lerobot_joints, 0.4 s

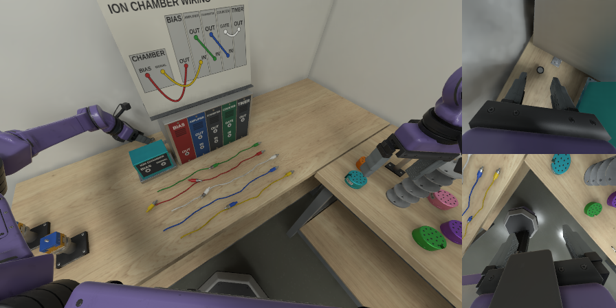R joints 169 74 35 119 -19 -128 84, 382 -341 271, 0 0 -100, 0 -100 0, 94. L joints 110 56 41 66 129 51 -66, 646 440 54, 43 -32 -85, -58 -81 0, 49. Torso joints 742. Base. Camera 126 6 604, 64 5 -77, 8 -100 0
{"right_j1.pos": 169.5, "right_j2.pos": 74.4, "right_j3.pos": 34.8, "right_j4.pos": 119.3, "right_j5.pos": -18.9, "right_j6.pos": -127.9, "right_j7.pos": 83.7, "right_grip.pos": 100, "left_j1.pos": 110.4, "left_j2.pos": 56.4, "left_j3.pos": 41.4, "left_j4.pos": 66.0, "left_j5.pos": 128.7, "left_j6.pos": 50.8, "left_j7.pos": -65.5, "left_grip.pos": 52, "t1.pos": 742.4, "forward.pos": 0.0, "left.pos": 0.0, "turn_left.pos": 0.0}

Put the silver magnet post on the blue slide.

{"right_j1.pos": 169.6, "right_j2.pos": 74.4, "right_j3.pos": 34.7, "right_j4.pos": 119.3, "right_j5.pos": -18.9, "right_j6.pos": -127.9, "right_j7.pos": 83.8, "right_grip.pos": 100, "left_j1.pos": 102.6, "left_j2.pos": 50.6, "left_j3.pos": 44.8, "left_j4.pos": 59.3, "left_j5.pos": 132.4, "left_j6.pos": 48.6, "left_j7.pos": -66.3, "left_grip.pos": 52, "t1.pos": 742.4, "forward.pos": 0.0, "left.pos": 0.0, "turn_left.pos": 0.0}
